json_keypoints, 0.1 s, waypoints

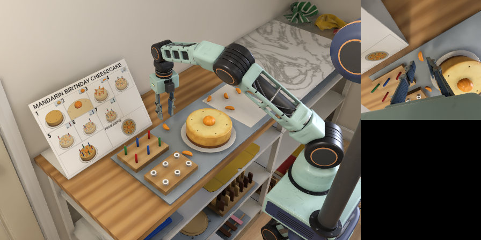R 634 54 96, -1 -1 -100, -27 -96 1, 38. Base. Camera -165 855 1016, 51 -57 -65, -74 -67 1
{"arm": {"points": [635.0, 55.2, 216.3, 641.5, 82.2, 96.0, 626.2, 26.7, 96.5]}, "base": [0.0, 0.0, 0.000]}

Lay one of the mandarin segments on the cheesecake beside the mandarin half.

{"arm": {"points": [634.9, 54.9, 191.3, 642.6, 82.8, 71.4, 626.6, 27.4, 71.3]}, "base": [-0.5, 0.4, 0.000]}
